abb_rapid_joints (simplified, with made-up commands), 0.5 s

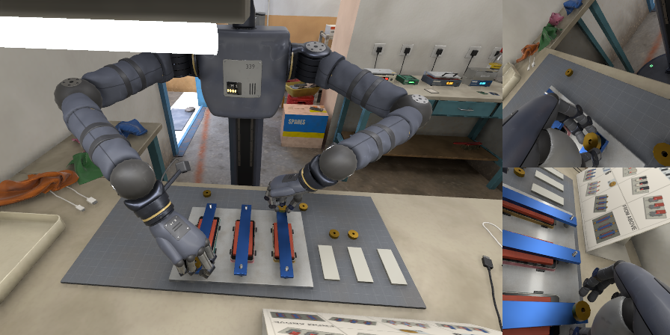R joints 83 31 -97 79 97 -43 -18, 617 -66 63, 0 0 -100, 49 87 0, 38, tips 15 20 124, 23 73 125, 6 74 125, -10 40 66, -22 39 59. L joints 73 48 -84 101 112 -69 -69, 442 133 63, 0 -1 -100, 41 91 -1, 15, tips 17 -30 124, 24 -62 126, 5 -58 124, -10 -41 58, -21 -41 53. Torso joints 654. Base. Camera 899 58 533, -80 -2 -60, -4 100 2
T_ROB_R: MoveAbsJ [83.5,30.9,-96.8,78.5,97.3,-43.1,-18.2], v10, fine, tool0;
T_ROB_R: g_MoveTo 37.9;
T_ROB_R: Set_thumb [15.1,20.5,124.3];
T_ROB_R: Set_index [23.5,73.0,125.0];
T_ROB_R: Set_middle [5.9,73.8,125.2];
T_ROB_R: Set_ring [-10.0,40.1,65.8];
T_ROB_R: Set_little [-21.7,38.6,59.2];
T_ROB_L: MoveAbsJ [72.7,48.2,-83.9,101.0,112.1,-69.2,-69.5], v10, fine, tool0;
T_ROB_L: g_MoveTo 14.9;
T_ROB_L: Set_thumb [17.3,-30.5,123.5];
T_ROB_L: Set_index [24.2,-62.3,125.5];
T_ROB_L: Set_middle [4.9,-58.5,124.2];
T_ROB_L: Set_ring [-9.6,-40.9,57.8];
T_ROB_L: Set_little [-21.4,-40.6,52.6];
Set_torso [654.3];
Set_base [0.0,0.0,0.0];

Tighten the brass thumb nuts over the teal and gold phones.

T_ROB_R: MoveAbsJ [83.4,30.8,-96.9,78.6,97.1,-43.0,-18.1], v10, fine, tool0;
T_ROB_R: g_MoveTo 37.7;
T_ROB_R: Set_thumb [15.2,20.2,124.3];
T_ROB_R: Set_index [23.9,73.2,125.4];
T_ROB_R: Set_middle [6.6,74.3,125.2];
T_ROB_R: Set_ring [-10.0,40.0,65.7];
T_ROB_R: Set_little [-21.4,38.6,59.2];
T_ROB_L: MoveAbsJ [73.9,44.0,-84.7,96.3,114.4,-77.6,-81.6], v40, fine, tool0;
T_ROB_L: g_MoveTo 0.5;
T_ROB_L: Set_thumb [17.9,-63.6,108.5];
T_ROB_L: Set_index [20.5,-40.6,116.6];
T_ROB_L: Set_middle [5.5,-43.4,116.1];
T_ROB_L: Set_ring [-10.5,-43.0,55.7];
T_ROB_L: Set_little [-21.4,-41.5,50.9];
Set_torso [655.5];
